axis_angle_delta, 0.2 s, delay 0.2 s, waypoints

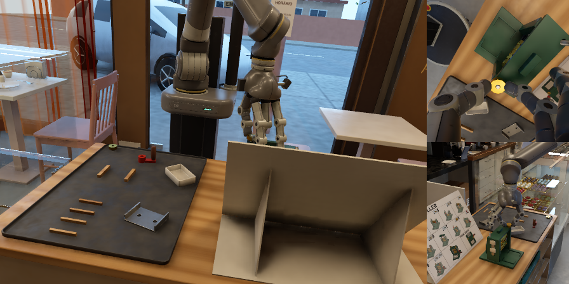R 488 267 165, 0 -1 -100, 84 54 0, 21, tips 0 -23 175, 30 94 176, 0 21 177, -30 95 176. Base. Camera 1291 245 464, -91 -10 -39, -14 99 9

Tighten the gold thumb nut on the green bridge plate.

position: 0.0 0.0 0.0; rotation: 0.00 -0.01 -1.00 47.4; gripper: 0.6; thumb: 0.0 1.4 -0.5; index: 0.0 0.0 0.0; middle: 0.0 -2.1 -0.8
base: 0.0 0.0 0.0
